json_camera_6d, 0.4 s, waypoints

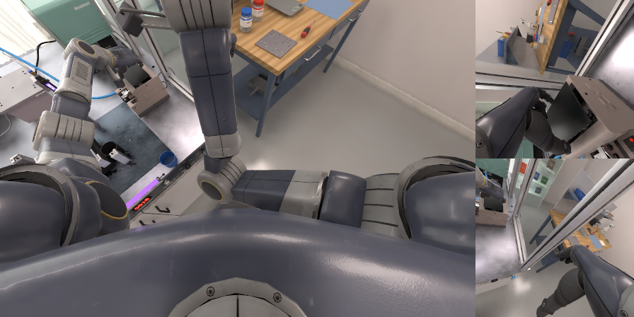R -59 -204 399, 0 36 93, -2 -93 36, 96, tips 15 -12 123, 21 106 124, 4 106 125, -13 107 122, -28 104 102. L -478 -397 716, -38 -6 92, -69 68 -25, 59, tips 14 5 124, 16 -95 125, 6 -44 67, -10 -42 59, -22 -41 53. Camera 702, 0 -36 -93
{"right": {"position": [-0.059, -0.204, 0.399], "rotation": [-1.000, 0.018, -0.006, -0.019, -0.932, 0.362], "gripper": 0.096, "thumb": [0.015, -0.012, 0.123], "index": [0.021, 0.106, 0.124], "middle": [0.004, 0.106, 0.125], "ring": [-0.013, 0.107, 0.122], "little": [-0.028, 0.104, 0.102]}, "left": {"position": [-0.478, -0.397, 0.716], "rotation": [0.612, 0.732, 0.298, -0.692, 0.679, -0.247], "gripper": 0.059, "thumb": [0.014, 0.005, 0.124], "index": [0.016, -0.095, 0.125], "middle": [0.006, -0.044, 0.067], "ring": [-0.010, -0.042, 0.059], "little": [-0.022, -0.041, 0.053]}}

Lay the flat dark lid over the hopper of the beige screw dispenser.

{"right": {"position": [-0.059, -0.204, 0.399], "rotation": [-1.000, 0.018, -0.007, -0.019, -0.932, 0.361], "gripper": 0.096, "thumb": [0.015, -0.012, 0.123], "index": [0.021, 0.106, 0.124], "middle": [0.004, 0.106, 0.125], "ring": [-0.013, 0.107, 0.122], "little": [-0.028, 0.104, 0.102]}, "left": {"position": [-0.477, -0.395, 0.724], "rotation": [0.612, 0.732, 0.298, -0.692, 0.679, -0.247], "gripper": 0.045, "thumb": [0.014, -0.001, 0.125], "index": [0.015, -0.088, 0.125], "middle": [0.006, -0.044, 0.067], "ring": [-0.010, -0.042, 0.058], "little": [-0.021, -0.041, 0.053]}}
